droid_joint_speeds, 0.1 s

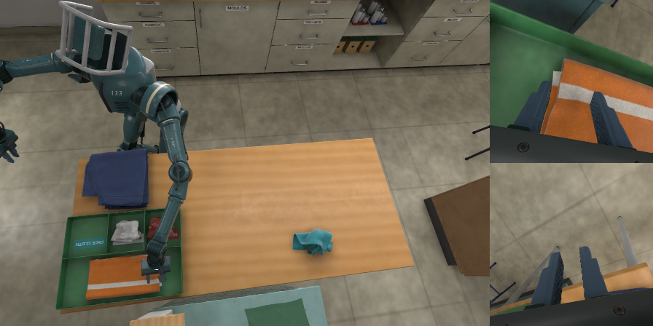R joints 95 44 -82 95 -97 91 -58, 539 -213 202, 26 1 -97, -92 -31 -25, 20. L joints 78 50 -86 39 -93 48 -149, 656 557 50, 53 14 -84, 58 -77 24, 46. Torso joints 345. Base. Camera 509 791 1323, -37 -12 -92, -48 87 8

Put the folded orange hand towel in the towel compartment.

[0.00, 0.00, 0.00, 0.00, 0.00, 0.00, 0.00, 0.82, 0.29, -0.05, -0.04, -0.04, 0.04, 0.76, -0.04, 0.58, 0.000, 0.000, 0.000, 0.00]
